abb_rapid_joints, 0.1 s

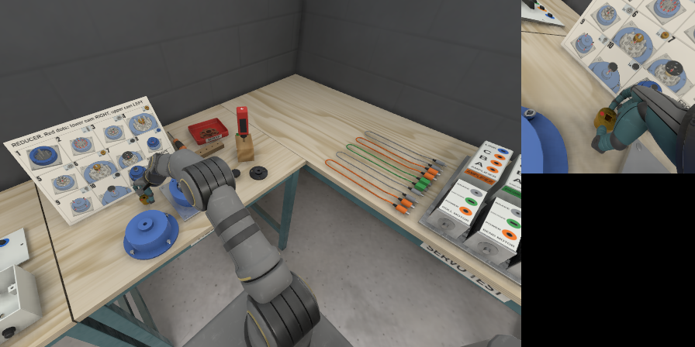R joints 6 55 8 69 34 28 -39, 658 74 19, -6 24 -97, 97 25 0, 20, tips 14 17 91, 14 61 91, 5 37 54. Torso joints 515. Base. Camera 1 105 669, 52 -47 -71, -67 -75 0
MoveAbsJ [5.9,54.7,7.8,68.9,34.3,28.1,-39.1], vmax, fine, tool0;
g_MoveTo 19.8;
Set_thumb [13.7,16.5,90.7];
Set_index [14.2,60.9,91.3];
Set_middle [5.3,37.0,54.2];
Set_torso [514.9];
Set_base [0.0,0.0,0.0];

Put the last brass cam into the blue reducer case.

MoveAbsJ [6.4,50.3,6.9,71.1,33.9,30.1,-37.5], vmax, fine, tool0;
g_MoveTo 5.2;
Set_thumb [14.5,27.2,87.3];
Set_index [15.7,48.9,87.1];
Set_middle [5.2,37.0,53.4];
